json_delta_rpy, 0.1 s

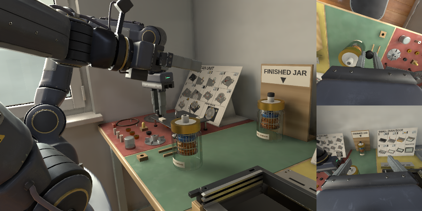R 356 -110 333, 96 8 -27, 8 -100 0, 110. L 396 97 184, 0 0 -100, -18 98 0, 22. Camera 104 -551 368, 40 89 -23, 90 -42 -9

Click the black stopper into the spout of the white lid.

{"left": {"position": {"x": 12.6, "y": -12.8, "z": 10.6}, "grip": 0.12}}
